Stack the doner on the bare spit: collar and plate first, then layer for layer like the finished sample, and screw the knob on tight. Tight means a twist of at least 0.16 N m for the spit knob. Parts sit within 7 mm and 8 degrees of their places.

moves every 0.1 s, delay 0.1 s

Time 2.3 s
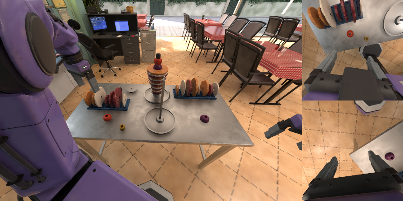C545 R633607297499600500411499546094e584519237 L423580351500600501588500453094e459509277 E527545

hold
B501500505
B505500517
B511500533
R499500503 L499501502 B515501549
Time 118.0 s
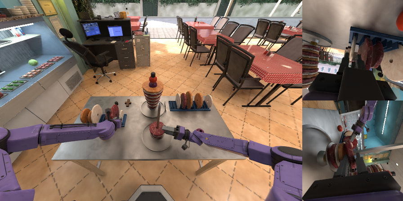C545 R515652337404499527501400500024e616601275 L438657360500565576400499501023e377578281 E500545

R509499497
R513500495
R517500495
R517500495
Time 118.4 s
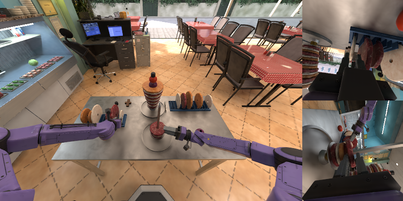C545 R518651336404500527500400500024e618600274 L438657360500565576400499501023e377578281 E500545

R514500496
R508500497
hold
R501500500
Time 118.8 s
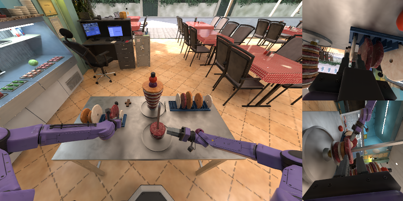C545 R523652334404499527501400500024e620599271 L438657360500565576400499501023e377578281 E500545

hold
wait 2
R501498500499501500500
R502496501498502500500
R506490503494504501500
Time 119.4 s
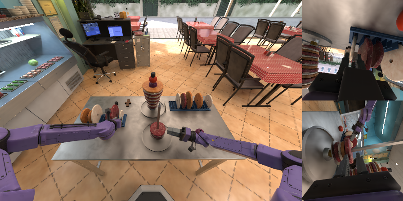C545 R524652334404499527501400500024e620599271 L438657360500565576400499501023e377578281 E500545

R510484505491507502500
R516479509487510502500
R521478512485512502500
R531483518486514502500
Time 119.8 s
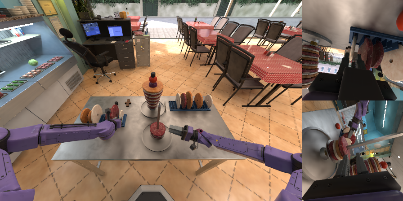C545 R527646336406501535503401511024e623595267 L438657360500565576400499501023e377578281 E500545

R540490522487515503500
R549496527489517502500
R554500529489518502500
R557502530490518502500
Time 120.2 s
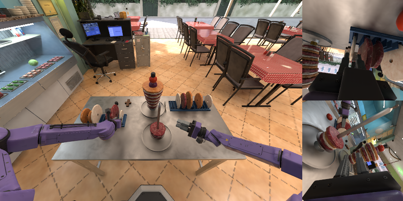C545 R541642344414506551509404527024e627590259 L438657360500565576400499501023e377578281 E500545

R557503530490518502500
R557503530490518502500
R555503530490518502500
R552502528490518504500
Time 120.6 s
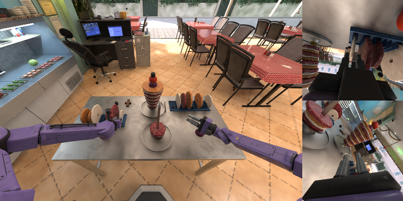C545 R562643355428512569519409536024e629588254 L438657360500565576400499501023e377578281 E500545

R546502525490517506500
R538501521491516510500
R531501518492515512500
R527502516492514514500
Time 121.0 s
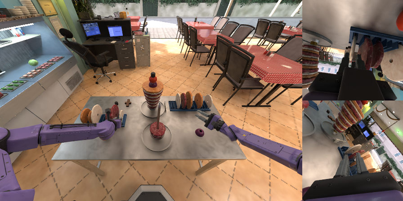C545 R580643365443517581534416542024e629587253 L438657360500565576400499501023e377578281 E500545

R527503516492514515500
R526503516492514515500
R527504516492514515500
R526503515492514515500
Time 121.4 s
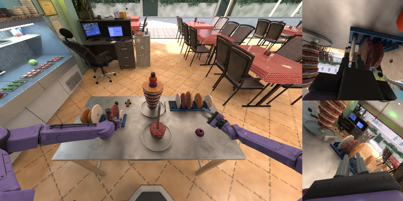C545 R591645371455516588557429542024e629588255 L438657360500565576400499501023e377578281 E500545

R527504514492514514500
R527504514492515514500
R527504515492514515500
R527503515492514515500
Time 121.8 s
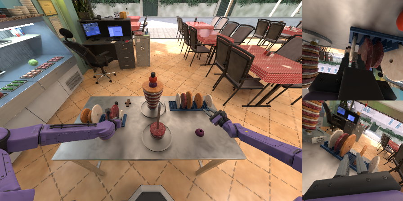C545 R601646376469518593576446536024e628588257 L438657360500565576400499501023e377578281 E500545

R526503515492514515500
R526503514492514514500
R526504514492514515500
R527504514492514515500
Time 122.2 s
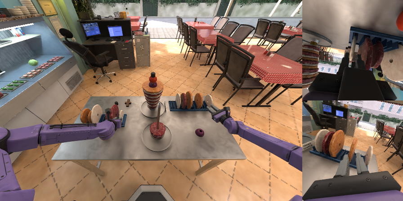C545 R611648382481523595590466526024e627589259 L438657360500565576400499501023e377578281 E500545

R527505514492514515500e496505508
R528505514492514514500e496505508
R526507514492513513500
R521510515494511511500
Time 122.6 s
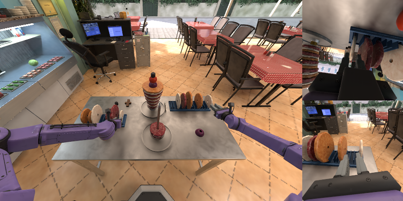C545 R621650387493531595598487511024e626591262 L438658360500565576400499501023e377578281 E500545

R516514516495508508500
R509518515497505505500
R505518513
R502514509
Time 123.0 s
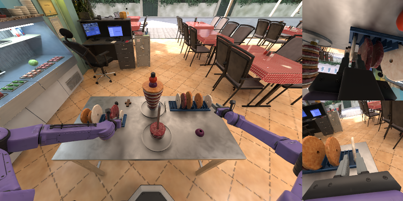C545 R627654393500537593600499501024e623594268 L438658360500565576400499501023e377578281 E500545

R501508505
hold
hold
hold
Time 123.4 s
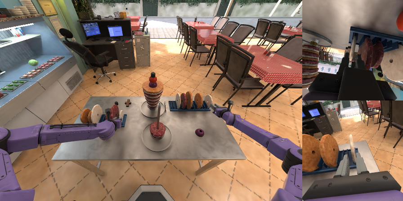C545 R627658395500537593600500500024e620597271 L438658360500565576400499501023e377578281 E500545

L500501501
L500502502500500500503
L500504504
L500506507500500500495
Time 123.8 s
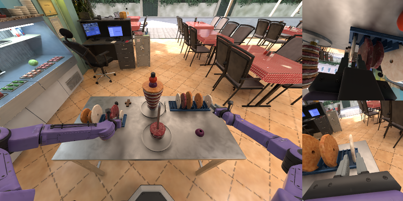C545 R627658395500537593600500500024e620597271 L438658360500565576400499501026e377578282 E500545

L500508510
L500510512
L500510513
L500509512
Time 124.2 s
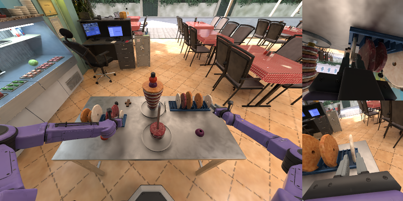C545 R627658395500537593600500500024e620597271 L438661364500565576400499501021e379579284 E500545

L500506508
L500503505
L500501502
hold
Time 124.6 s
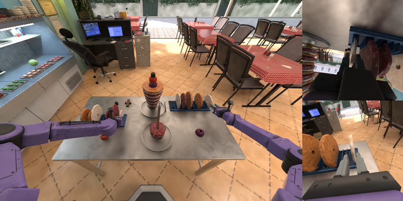C545 R627658395500537593600500500024e620597271 L438663367500565576400499501021e381580286 E500545

L500500500
L500500500500500500495
hold
L500500500500500500495
hold
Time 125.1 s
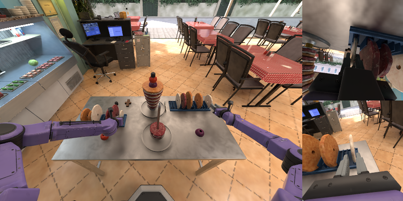C545 R627658395500537593600500500024e620597271 L438664368500565576400499501016e381580287 E500545

L500500500500500500497
hold
L500500500500500500497
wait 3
L500495499
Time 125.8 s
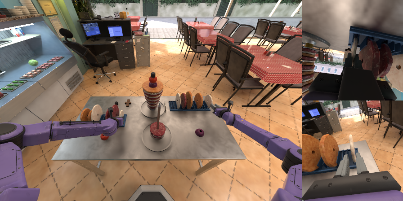C545 R627658395500537593600500500024e620597271 L438664368500565576400499501009e381580287 E500545

L500489498
L500477497501500500500
L500468495501501500500
L500458494502503501500
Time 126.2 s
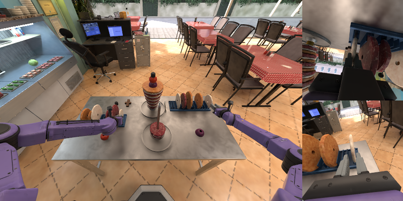C545 R627658395500537593600500500024e620597271 L438658367500565576400499501009e380579285 E500545

L500453494502505501500
L501447494503507501500
L502443493504509501500
L504443494505512502500
